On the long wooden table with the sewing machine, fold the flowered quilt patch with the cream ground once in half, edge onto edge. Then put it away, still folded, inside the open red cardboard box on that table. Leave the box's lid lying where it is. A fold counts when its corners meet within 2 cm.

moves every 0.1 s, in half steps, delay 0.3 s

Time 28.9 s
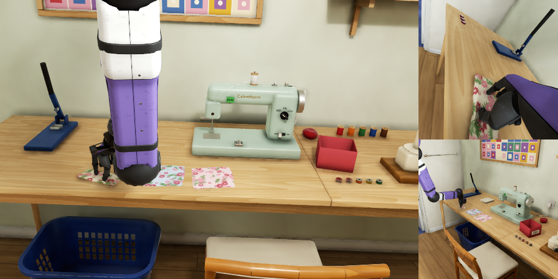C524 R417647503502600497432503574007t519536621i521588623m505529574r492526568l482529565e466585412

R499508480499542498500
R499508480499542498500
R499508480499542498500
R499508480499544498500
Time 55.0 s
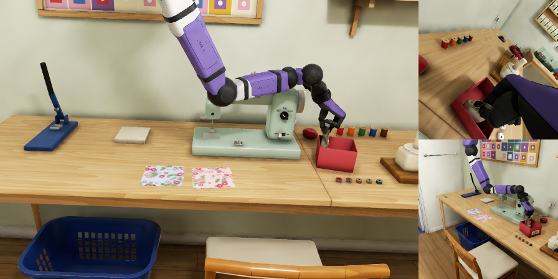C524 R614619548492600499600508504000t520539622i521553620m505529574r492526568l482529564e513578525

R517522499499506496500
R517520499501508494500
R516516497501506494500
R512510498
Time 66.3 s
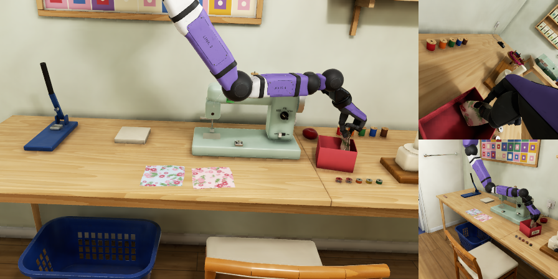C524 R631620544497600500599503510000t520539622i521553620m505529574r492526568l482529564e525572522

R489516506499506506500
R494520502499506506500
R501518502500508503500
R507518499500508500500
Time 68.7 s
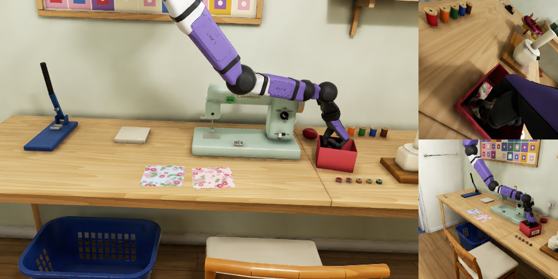C524 R619639549471596503595529490000t520539622i521553620m505529574r492526568l482529564e528568528

R498508501501500504500
R498516501501500507500
R498520501500500510500
R498520501500500510500
R497518500501500507500
R497514500501500504500
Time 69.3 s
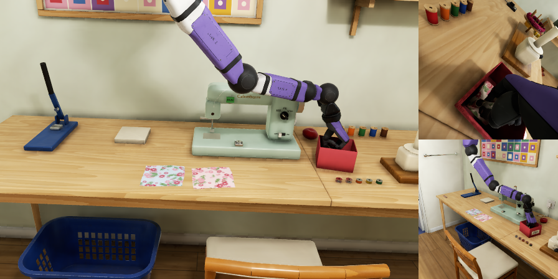C524 R619641549469595503594531490000t520539622i521553620m505529574r492526568l482529564e530567528

R497514500
R501512502
R501512502501500502500
R500512500
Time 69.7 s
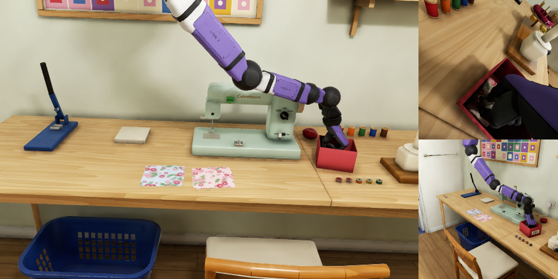C524 R618644549464593504593537490000t520539622i521553620m505529574r492526568l482529564e533564528

hold
hold
hold
hold
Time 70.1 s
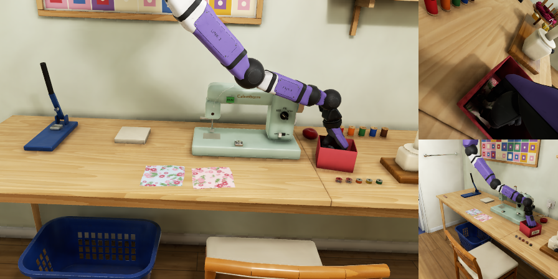C524 R618647550463593504592537491000t520539622i521553620m505529574r492526568l482529564e535563528

R504504499498500494500
R510502497498502488500
R513502494499502486500
R515502493497502484500
R515502496496502483500
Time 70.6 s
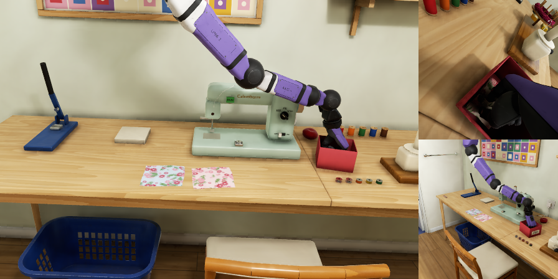C524 R619647549465594503593535490000t519538622i521552620m505529574r492526568l482529564e534563528

R513502497498502481500
R512502496498502481500
R513504494498502481500
R512504496498502481500
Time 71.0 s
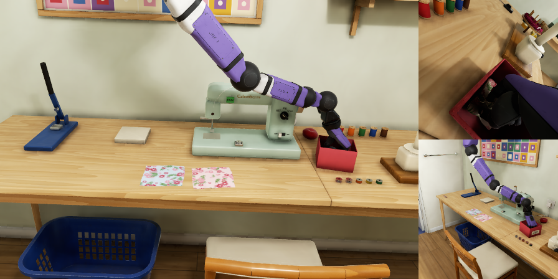C524 R622647548474597503596526489000t519538622i521552620m505529574r492526568l482529564e532565528

R511504494497502484500
R505506496497502490500
R502506499498500494500
hold
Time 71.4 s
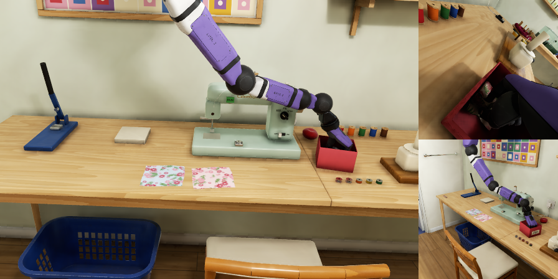C524 R625647548488599502598512487000t520537622i521552620m505529574r492526568l482529564e528568528

hold
hold
R502506496498500494500
R505504496498500491500
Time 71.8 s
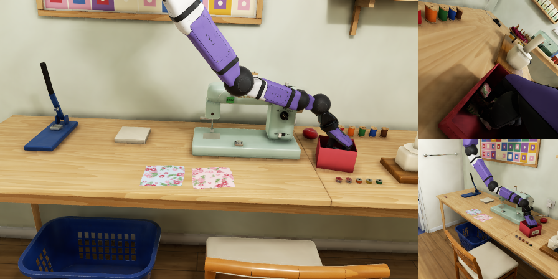C524 R626646547491600501599509487000t520537622i521552620m505529574r492526568l482529564e527569528

R500500497499500496500
R494496499501500504500
R491492502502500509500
R488488504502500512500
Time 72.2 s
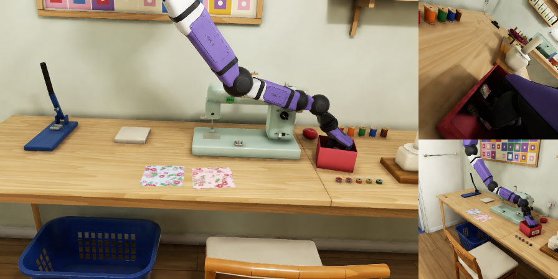C524 R627646547494600501599506487000t520537622i521552620m505529574r492526568l482529564e526570528

R487490506501500514500
R484494505502500519500
R485498504503500523500
R483500504503500523500
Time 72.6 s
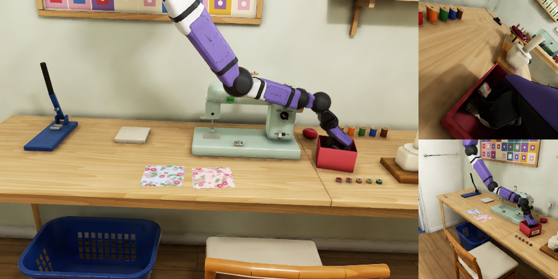C524 R625645547489599502599511487000t520538622i521552620m505529574r492526568l482529564e526570528

R484500505504500520500
R484500505503500516500
R490498500502500512500
hold
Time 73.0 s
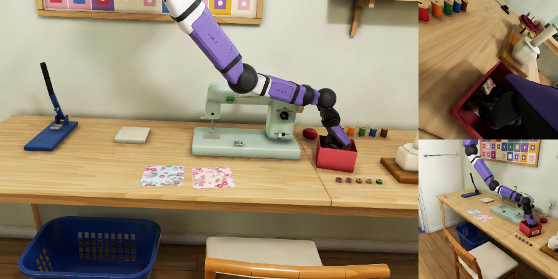C524 R621644549474596504596526487000t520538622i521552620m505529574r492526568l482529564e529567528

hold
hold
R497504503501500504500
R493508504500500510500
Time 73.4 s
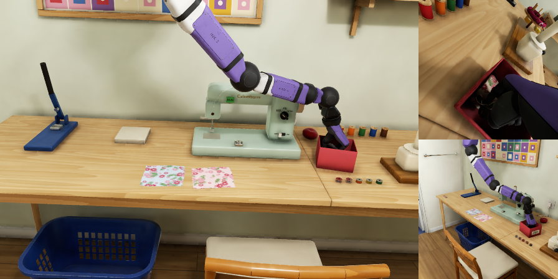C524 R619644549468595504594533487000t520538622i521552620m505529574r492526568l482529564e531566528

R491510502502500512500
R493510501502500509500
R497510500501500507500
R498510501501500504500
R501506502
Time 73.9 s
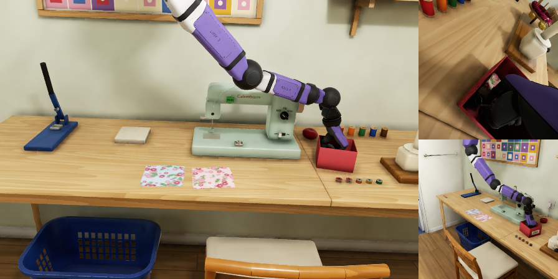C524 R618645549463593505592538488000t520538622i521552620m505529574r492526568l482529564e534564528

hold
R506502498499500496500
R510502497499500493500
R515502496498500491500
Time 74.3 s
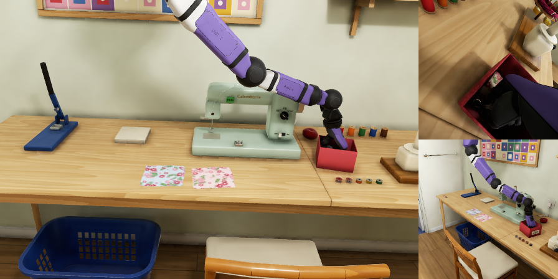C524 R617647550460591506591541488000t520537622i521552620m505529574r492526568l482529564e536562528

R515502496498500491500
R515502496498500488500
R513502494498500488500
R513502494497500490500
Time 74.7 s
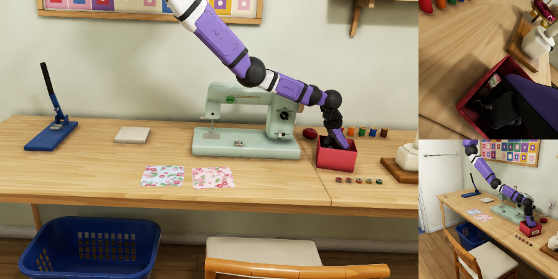C524 R619647549463593505592537487000t519537622i521551620m505529574r492526568l482529564e536562528

R515502496498500491500
hold
R502502499500500497500
R500502500
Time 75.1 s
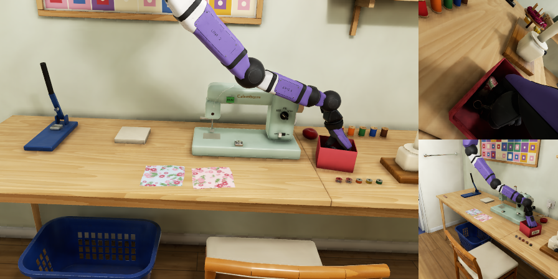C524 R622647548470595504594530487000t519537622i521551620m505529574r492526568l482529564e535562528

hold
hold
hold
hold
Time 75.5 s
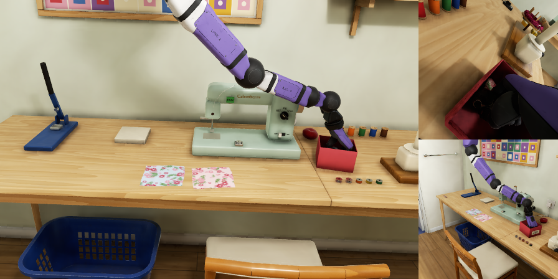C524 R624647548473596504595528487000t519537622i521551620m505529574r492526568l482529564e535563528

R497504500
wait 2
Rt501485500i500500501
Rt502474502
Rt502474502
Rt501480500
Rt500486499
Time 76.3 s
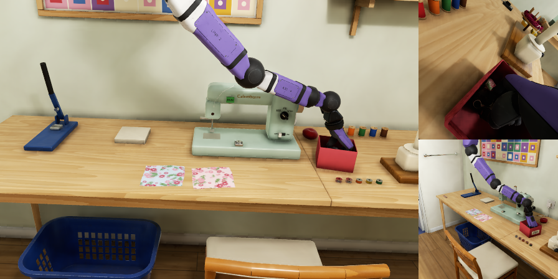C524 R624647548473596504595527487000t520536622i521551619m505529574r492526568l482529564e535563528

Rt499489499
Rt499491499
hold
Rt500498499
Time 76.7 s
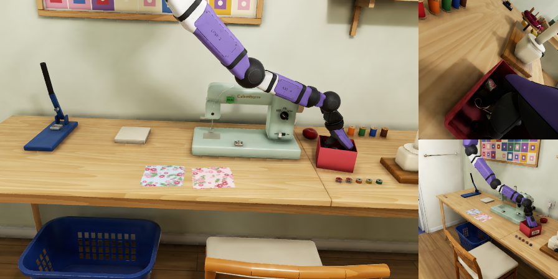C524 R624647548473596504595527487017t522507624i521550620m505529574r492526568l482529564e535563528

Rt500501499
Rt501501499
hold
Rt502500500
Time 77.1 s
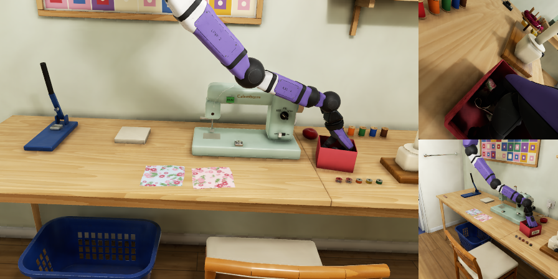C524 R624647548473596504595527487024t521500622i521550619m505529574r492526568l482529564e535563528

Rt501509502i500503501
Rt501524502
Rt498526502
Rt497526499
Rt498524496
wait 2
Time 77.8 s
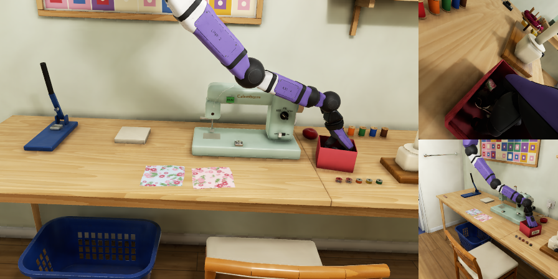C524 R624647548473596504595527487005t522519624i520550620m505529574r492526568l482529564e535563528

hold
hold
hold
R496498501500506503500
R491490502501510504500
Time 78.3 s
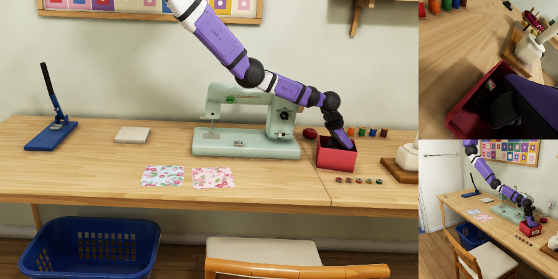C524 R624647548473596504595527487000t520537623i520551620m505529574r492526568l482529564e535563528

R488486504501514507500
R487486506501516507500
R485486507502520509500
R481490505502524509500
R481492505504526507500
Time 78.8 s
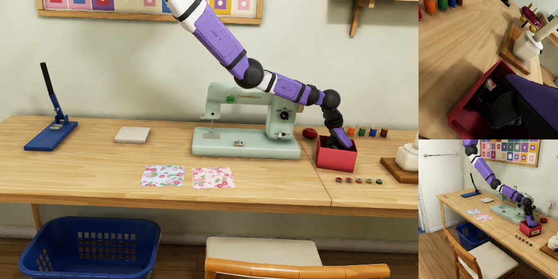C524 R623646548471596506594529483000t520539622i521554621m505529574r492526568l482529564e534563529

R484492508504524507500
R490496503
hold
R500500500498500501500
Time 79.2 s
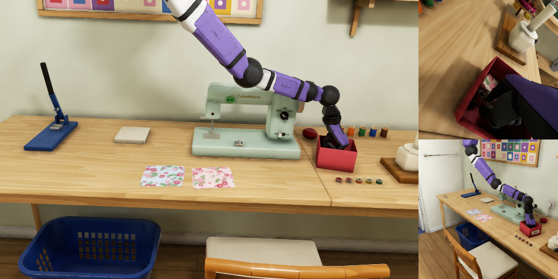C524 R619643550467594513588535468000t520539622i521554621m505529574r492526568l482529564e534563531

hold
hold
hold
hold
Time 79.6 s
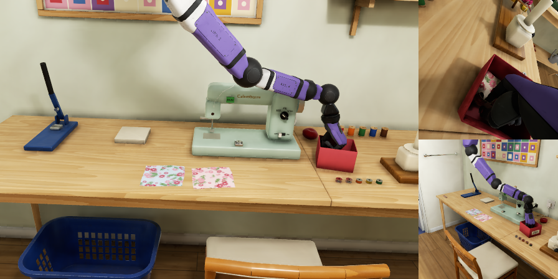C524 R617643550466593515585537463000t520540622i521554621m505529574r492526568l482529564e534563532

R500500500
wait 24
Rt499500500i500501500
Rt500491500
Rt500491501
hold
hold
hold
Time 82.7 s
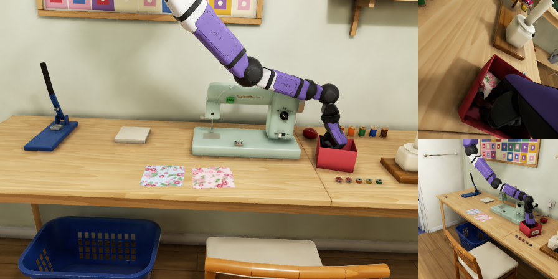C524 R617643550465593515585538463000t520538622i521555621m505529574r492526568l482529564e534562532

hold
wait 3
R497496500504512505500
R496494501507524512500
R494490502510528515500
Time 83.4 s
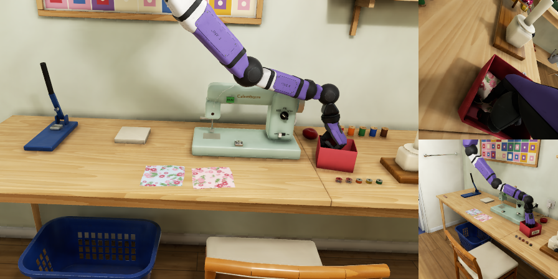C524 R617643550465593515585538463000t520531623i521555621m505529574r492526568l482529564e534562532

R491486502509522514500
R488482502506516511500
R491478502
R497472503499500498500
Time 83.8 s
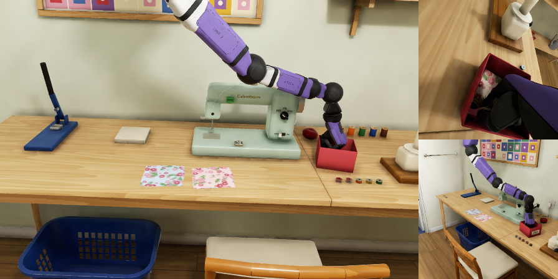C524 R616641551462589525575546453000t520531623i521555621m505529574r492526568l482529564e536560531

R498468501495490494500
R503460500493482488500
R507454496489476483500
R508450491489474480500
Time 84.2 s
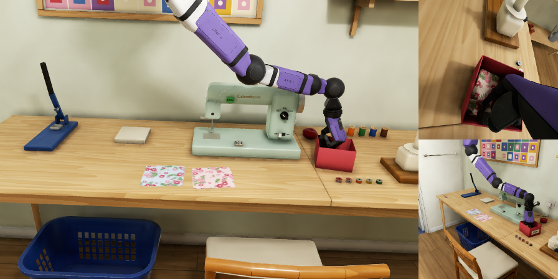C524 R615636551461588527573547450000t520531623i521555621m505529574r492526568l482529564e536561532

R513448484488474479500
R516454469487478477500
R523462458488482476500
R528466446490486475500
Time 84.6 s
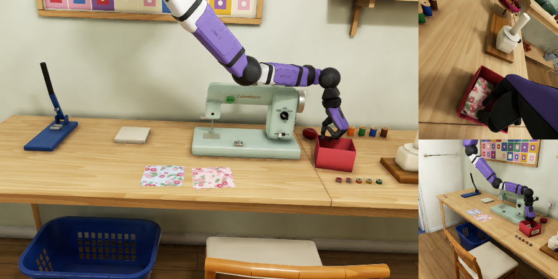C524 R617627550469594516585535461000t520531623i521555621m505529574r492526568l482529564e533562534

R529468440491488474500
R527468444493490475500
R524472450492490478500
R521476462493492482500
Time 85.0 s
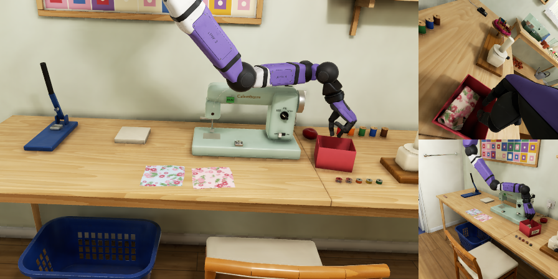C524 R621620542482598507593519469000t520531623i521555621m505529574r492526568l482529564e529567532

R513484471496494488500
R507492484499498493500
hold
hold
